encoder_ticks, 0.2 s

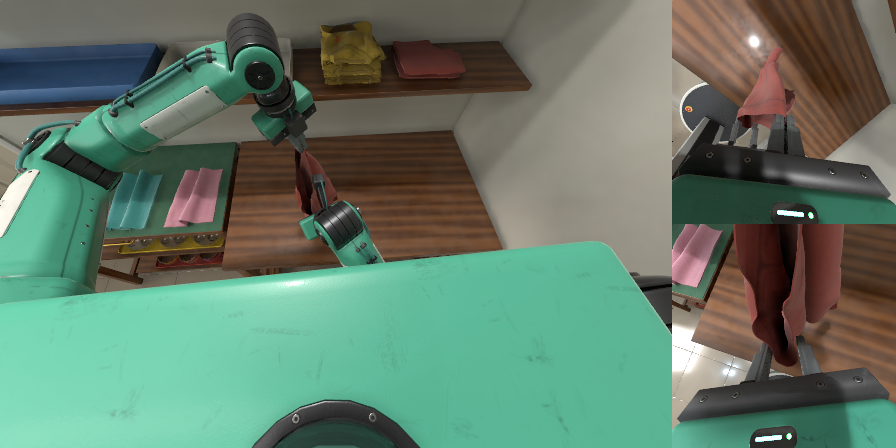R joints -2 -4 -41 131 -14 -96 9, 415 18 978, 54 24 -81, 41 -91 0, 35. L joints 74 27 -67 115 75 -99 117, 517 33 1147, 17 -17 -97, 55 -80 24, 2. Torso joints 757. Base. Camera 117 -6 1527, 44 -5 -89, -11 -99 0
2020,2000,1582,3534,1890,958,2155,35,2894,2350,1288,3357,2896,919,3382,2,757,0,0,2048

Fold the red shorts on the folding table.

2019,2001,1583,3534,1891,958,2154,30,2894,2350,1288,3357,2896,918,3383,0,757,0,0,2048
